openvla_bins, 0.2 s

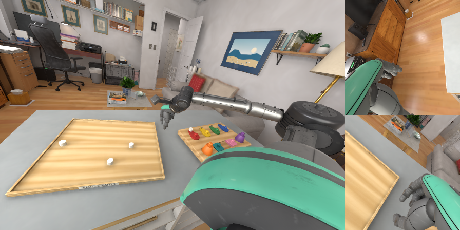R -46 47 574, -22 85 48, -33 -53 78, 14, tips 14 26 124, 15 68 125, 6 43 74, -10 40 66, -21 39 60. L -389 -7 -100, -21 86 47, 79 43 -43, 96, tips 15 12 123, 21 -106 124, 4 -106 125, -13 -107 122, -28 -104 102. Base. Head -55 20. Camera 415, 21 -85 -47

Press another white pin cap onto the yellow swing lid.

92 128 112 129 126 126 38 128 128 128 128 128 128 128 128 128 128 128 128 128 128 128 128 128 128 128 128 128 255 128 128 128 128 128 128 128 128 128 128 128 128 128 128 128 128 128 128 128 128
